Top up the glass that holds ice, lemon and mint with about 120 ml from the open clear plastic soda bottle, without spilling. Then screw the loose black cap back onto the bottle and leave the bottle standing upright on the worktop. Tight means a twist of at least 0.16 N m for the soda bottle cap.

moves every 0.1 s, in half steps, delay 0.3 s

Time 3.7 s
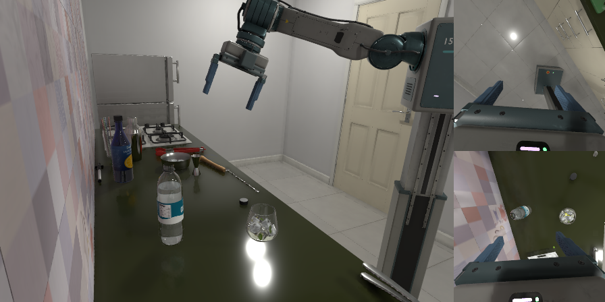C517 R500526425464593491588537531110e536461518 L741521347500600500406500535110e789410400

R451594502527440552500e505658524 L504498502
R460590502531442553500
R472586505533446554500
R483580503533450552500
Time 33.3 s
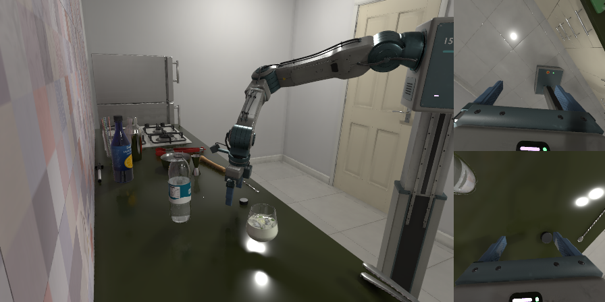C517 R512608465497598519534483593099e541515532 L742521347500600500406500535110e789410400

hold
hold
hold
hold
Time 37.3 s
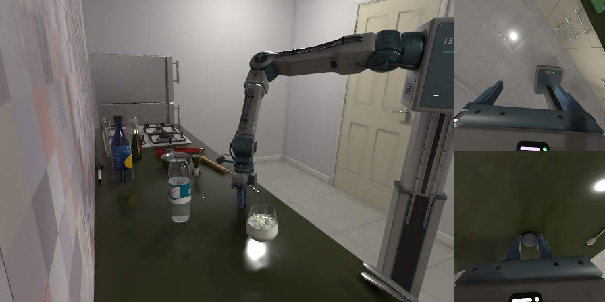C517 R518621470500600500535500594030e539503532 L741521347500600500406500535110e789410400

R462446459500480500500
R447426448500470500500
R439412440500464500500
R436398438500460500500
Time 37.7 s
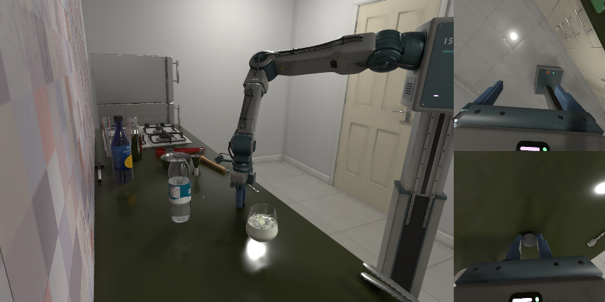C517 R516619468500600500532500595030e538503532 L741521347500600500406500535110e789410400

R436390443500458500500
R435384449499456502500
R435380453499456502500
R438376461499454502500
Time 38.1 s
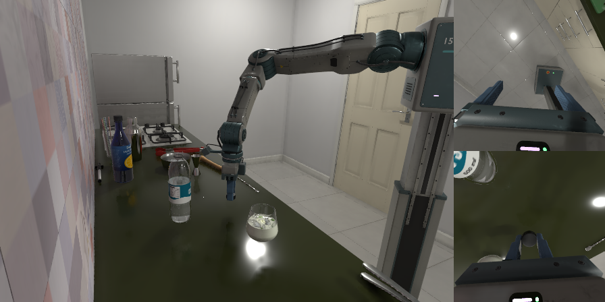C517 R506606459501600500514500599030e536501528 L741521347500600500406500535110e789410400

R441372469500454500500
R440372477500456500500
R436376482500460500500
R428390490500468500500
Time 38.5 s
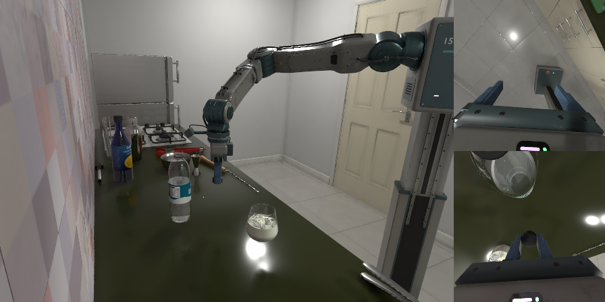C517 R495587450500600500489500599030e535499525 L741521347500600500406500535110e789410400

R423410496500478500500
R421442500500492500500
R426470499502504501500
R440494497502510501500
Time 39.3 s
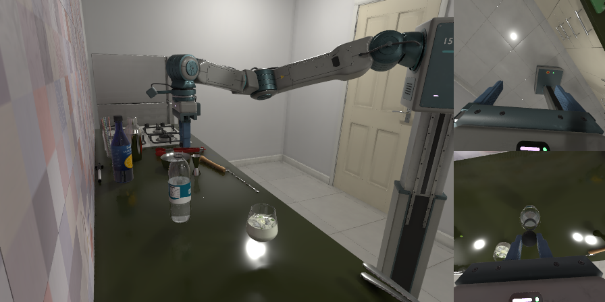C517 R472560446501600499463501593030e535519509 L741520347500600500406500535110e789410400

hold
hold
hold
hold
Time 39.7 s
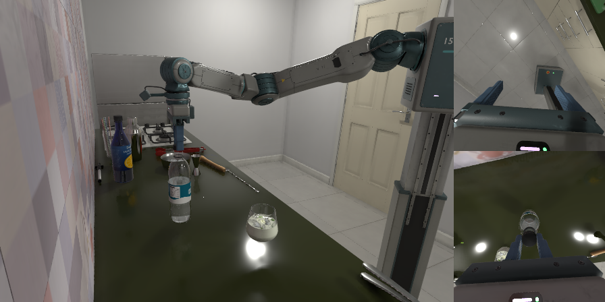C517 R467562445500600500467500594030e535522505 L741521347500600500406500535110e789410401

hold
hold
hold
hold
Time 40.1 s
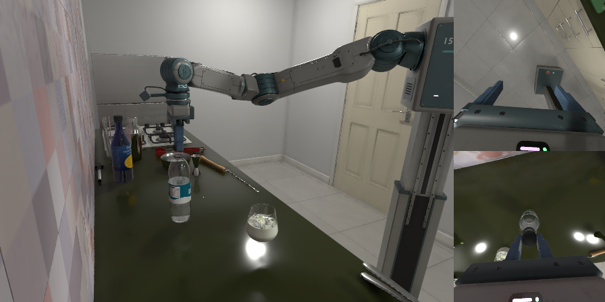C517 R467562445500600500467500595030e535522505 L741521347500600500406500535110e789410400

hold
hold
R504498502
R505500502
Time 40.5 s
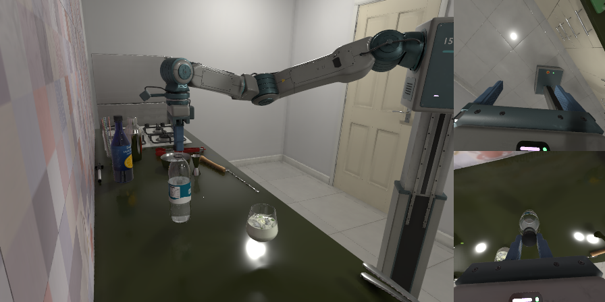C517 R467562446500600500467500595030e535522505 L741521347500600500406500535110e789410400

R505502502
R505504504
R504504502
R504504502
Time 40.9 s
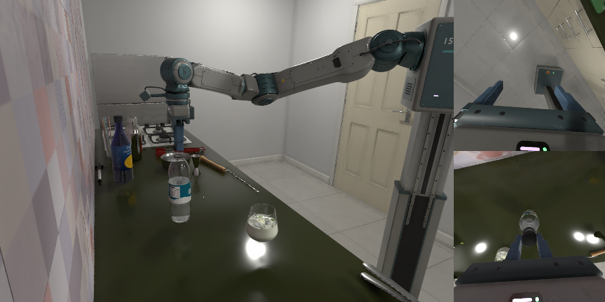C517 R467562446500600500467500595030e535522505 L741521347500600500406500535110e789410400

R504502502
R504504502
hold
R504502502501500498500
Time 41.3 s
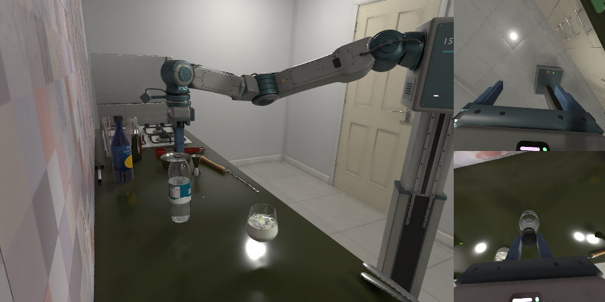C517 R468563446500600500467500595030e535522505 L741520347500600500406500535110e789410400

hold
hold
hold
hold
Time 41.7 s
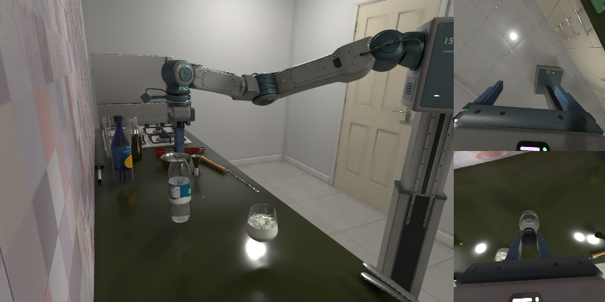C517 R468563446499600499467500595030e535522505 L742521347500600500406500535110e789410400

R502492501
R502488501
hold
hold
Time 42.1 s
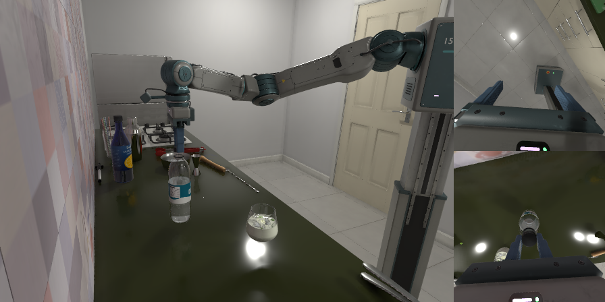C517 R468563446500600500467500595030e535522505 L742521347500600500406500535110e789410400

hold
hold
hold
hold
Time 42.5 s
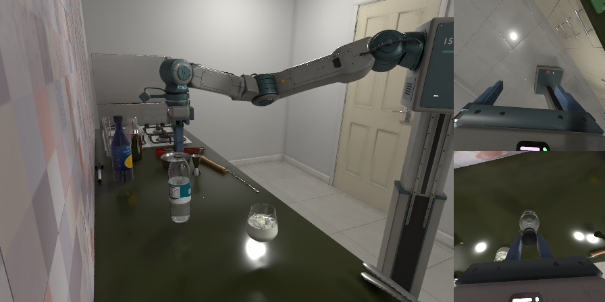C517 R467562445501600500467500595030e535522504 L741521347500600500406500535110e789410400

hold
hold
R504498502
R505500502
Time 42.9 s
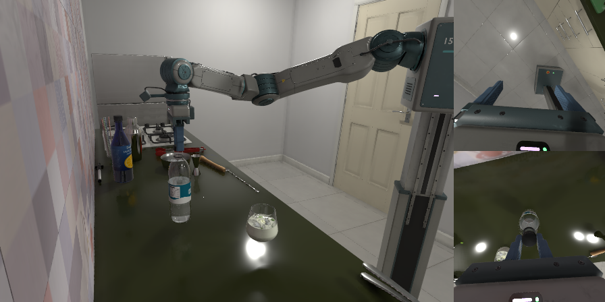C517 R467562446500600500467500595030e535522504 L742520347500600500406500535110e789410400

R505502502
R505504504
R503504503
R504504502
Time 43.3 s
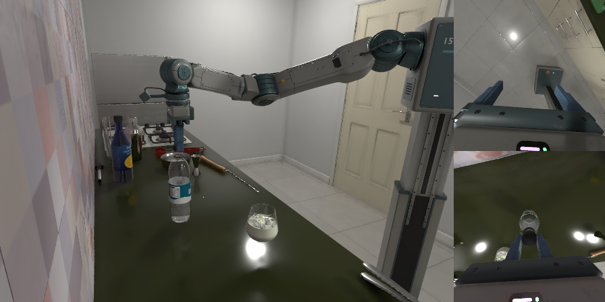C517 R467562446501600500467500595030e535522504 L741521347500600500406500535110e789410400

R504504502
hold
hold
hold
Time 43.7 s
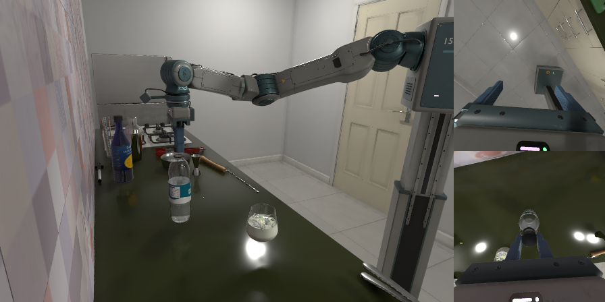C517 R468563446500600500467500595030e535522505 L742520347500600500406500535110e789410400

hold
R502502501
hold
hold
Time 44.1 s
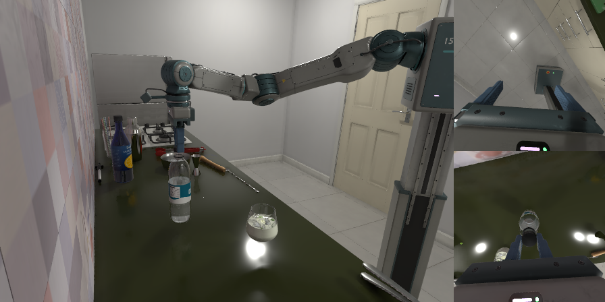C517 R468563446500600500467500595030e535522505 L742521347500600500406500535110e789410400

hold
R502494501
R502490501
hold
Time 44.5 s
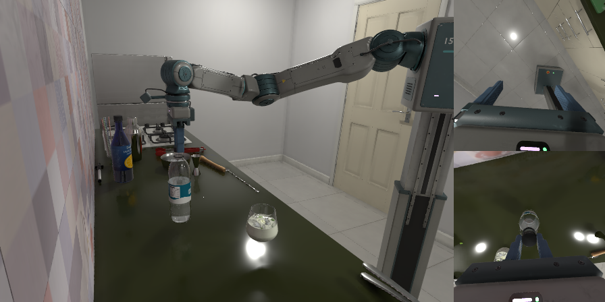C517 R468563446500600500467500595030e535523505 L742521347500600500406500535110e789410400

hold
hold
hold
hold
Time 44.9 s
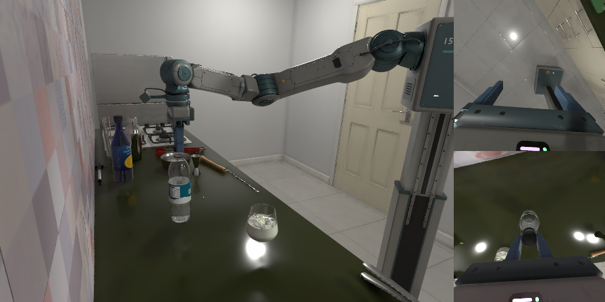C517 R467563446500600500467500595030e535522504 L741521347500600500406500535110e789410400

hold
hold
hold
R504498502
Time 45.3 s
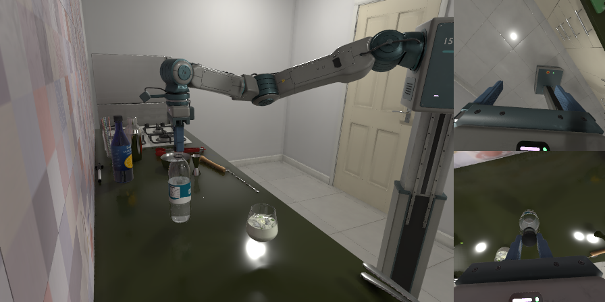C517 R468562446500600500467500595030e535522504 L742520347500600500406500535110e789410401

R504500502
R505502502
R505504502
R504504502
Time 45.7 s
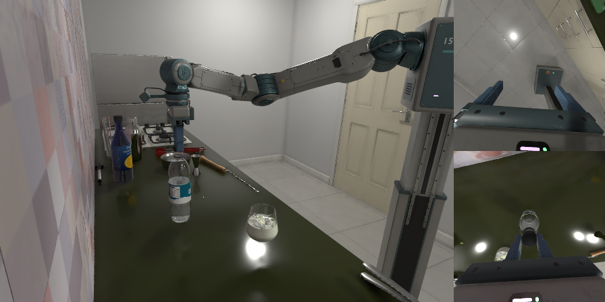C517 R467563446500600500467500595030e535522504 L741521347500600500406500535110e789410400

R503504503
hold
hold
hold
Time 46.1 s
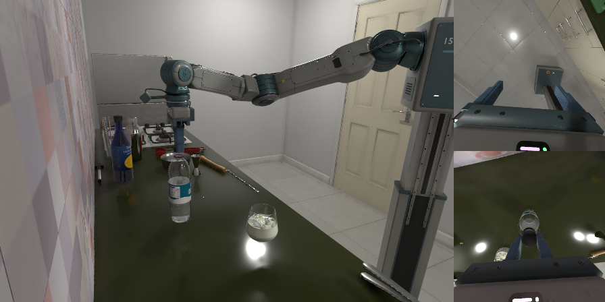C517 R468563446500600500467500595030e535522505 L742520347500600500406500535110e789410400

R502500501
hold
R504498502
hold
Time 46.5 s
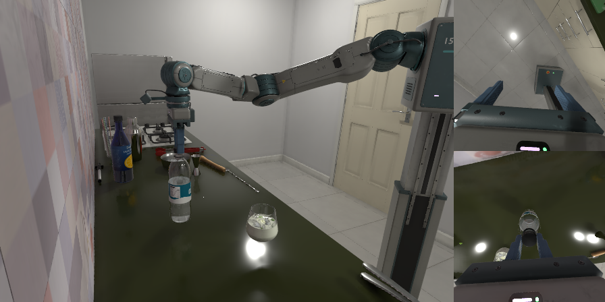C517 R468564446500600500467500595030e535523505 L742521347500600500406500535110e789410400

hold
hold
hold
R504498502500504500500
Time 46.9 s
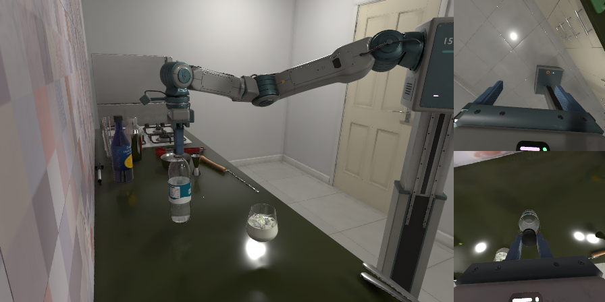C517 R467564446500600500467500595030e535523505 L741520347500600500406500535110e789410400

R504502502500528500500
R504506502500556500500
R504512502500588500500
R504516500500608500500
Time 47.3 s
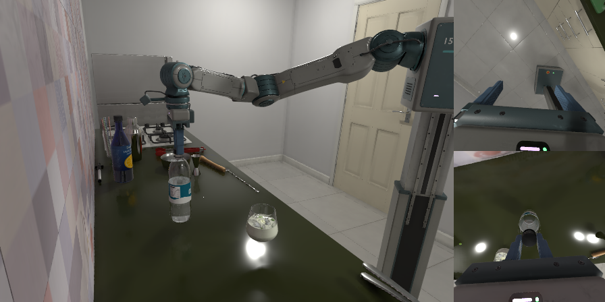C517 R467565446500600500468500595030e535523504 L741521347500600500406500535110e789410400

R504522500500620500500
R502526501500624500500
R500530500501626498500
R498532499501626498500
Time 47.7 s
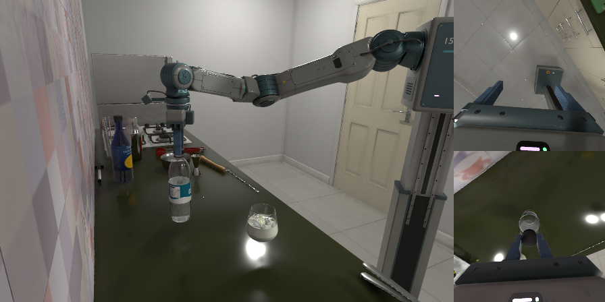C517 R468565446500600500508500600030e536523504 L742521347500600500406500535110e789410400

R498534499501626498500
R497536501501626498500
R497536501499628497500
R497536501499628497500
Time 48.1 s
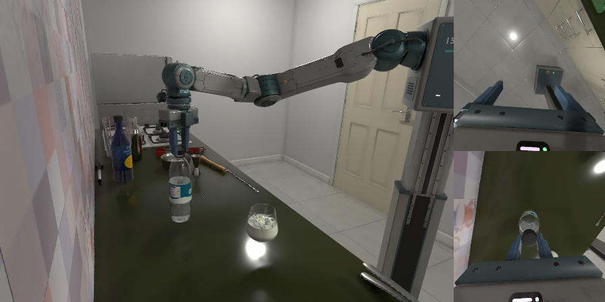C517 R468565446499600499570501571030e536524504 L743521347500600500406500535110e789410400

R497538501500626496500
R497538501500626496500
R497538501500626496500
R497538501500626496500
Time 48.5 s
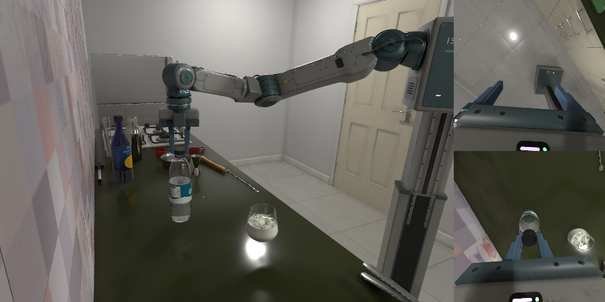C517 R468565446498600499600502507030e536524504 L743521347499600500406500535110e789410400

R497538501500626496500
R497538501500626496500
R497540501500626496500
R499540502500626496500
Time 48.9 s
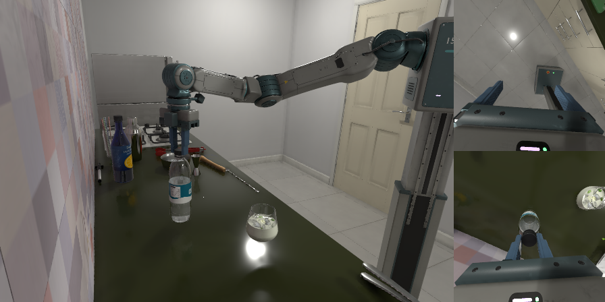C517 R468565446498600500580501441030e536524503 L743521347499600500406500535110e789410400

R499538502500628496500
R499538502499628497500
R499540502499626497500
R499540502500626496500
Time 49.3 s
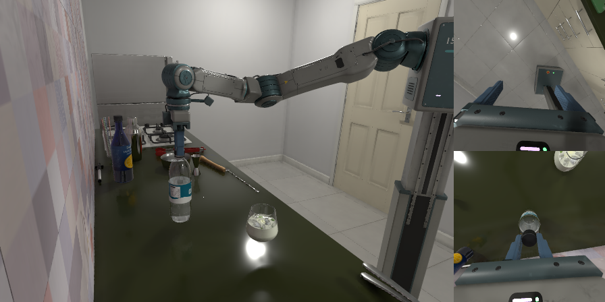C517 R468566446498600500522500402030e536524503 L743521347499600500406500535110e789410400

R499540502500624496500
R497538501500610496500
R497538501500592496500
R497540501499578497500
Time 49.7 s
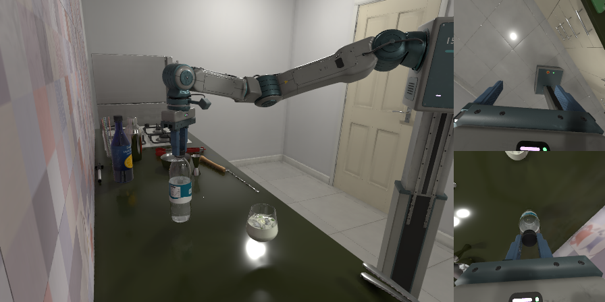C517 R468566446498600500453499412030e536524504 L743521347499600500406499535110e789410400

R499540502499574497500
R499540502499572497500
R498540499499570497500
R497538497499558497500
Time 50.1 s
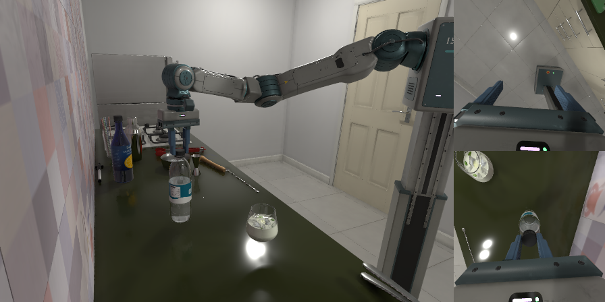C517 R468566446499600500413499451030e536524503 L743521347499600500406500535110e789410400

R495540496498544499500
R494540495
hold
hold
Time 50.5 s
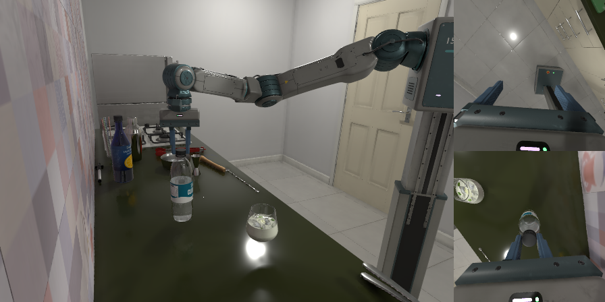C517 R469566447500600501401500487030e536524504 L743521347499600500406499535110e789410400

hold
R490500498498502499540
R491494496498502499540
R491492496500502500540
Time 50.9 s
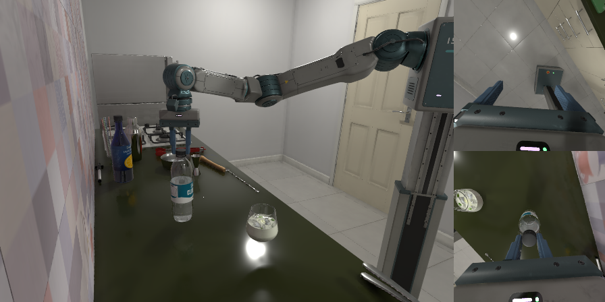C517 R469566446500600501400500497030e536524504 L744521347499600500406499535110e789410400

R496492498499502502540
R505492502499500502540
R509488504499500502540
R509482504499500502540
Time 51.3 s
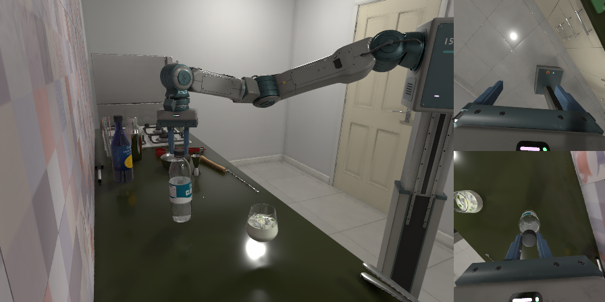C517 R467566446501600501400501498030e536524504 L741521347500600500406500535110e789410400

R505476502
R506464501
R511450496
R523434488
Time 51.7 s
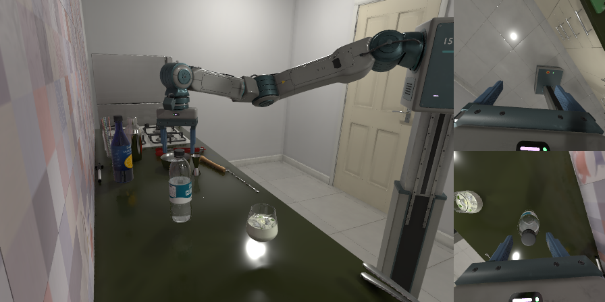C517 R468565446500600500400500498070e535523505 L742520347500600500406500535110e790410401

R539424480
R551422475
R557426471
R551442475
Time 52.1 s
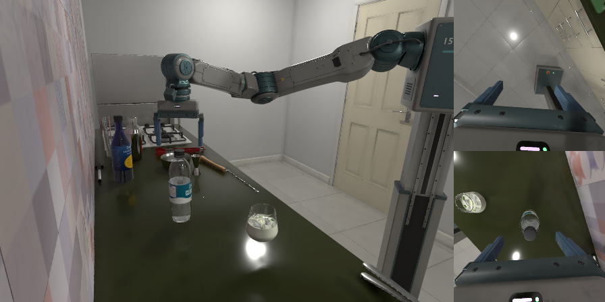C517 R469558445500600500400500499110e535520506 L741520347500600500406500535110e789410400

R538458480
R522478490
hold
hold
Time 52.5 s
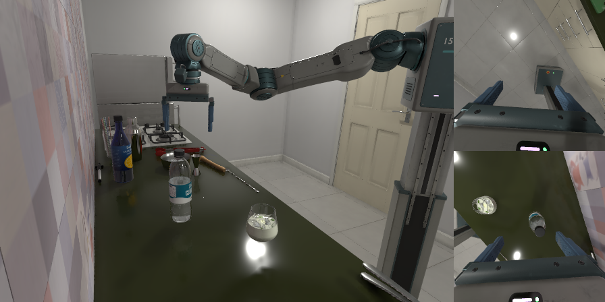C517 R477546440499600500400499499110e534517506 L742520347500600500406500535110e789410401

hold
hold
hold
hold
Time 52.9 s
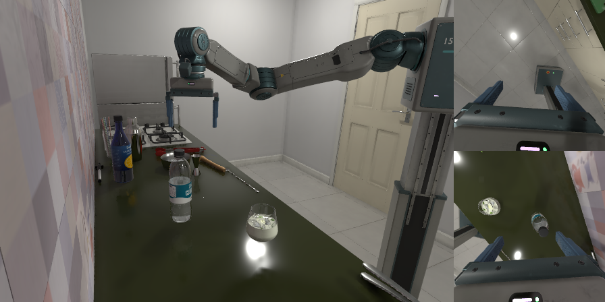C517 R479544439500600500400500499110e534517506 L741520347500600500406500535110e789410400

hold
R503498499
hold
R504496500
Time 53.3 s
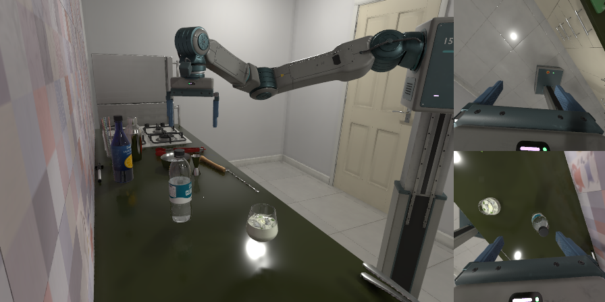C517 R479543439500600500400500499110e534517506 L742520347500600500406500535110e789410401

hold
hold
hold
hold
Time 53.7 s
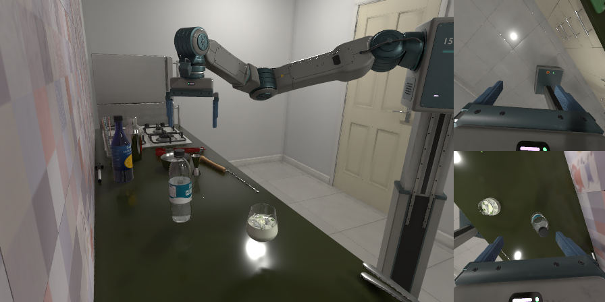C517 R479544439500600500400500499110e534517505 L741520347500600500406500535110e789410400

hold
hold
hold
hold
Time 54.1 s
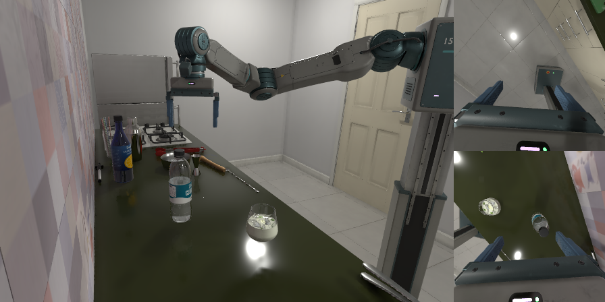C517 R479543439500600500400500499110e534517505 L741520347500600500406500535110e789410400

hold
hold
hold
hold
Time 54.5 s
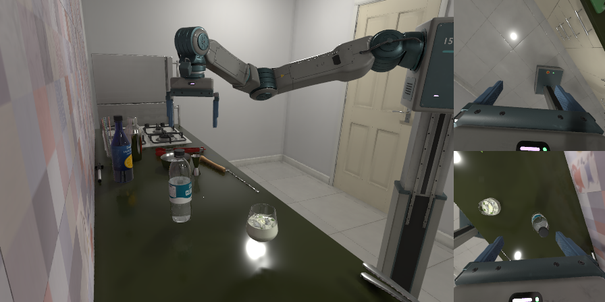C517 R479544439500600500400500499110e534517505 L741520347500600500406500535110e789410400

hold
hold
hold
hold
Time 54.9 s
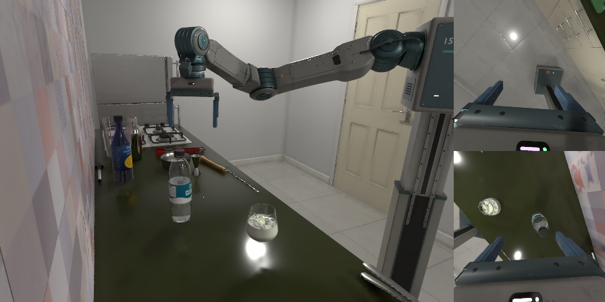C517 R479544439500600500400500499110e534517505 L741521347500600500406500535110e789410400

done
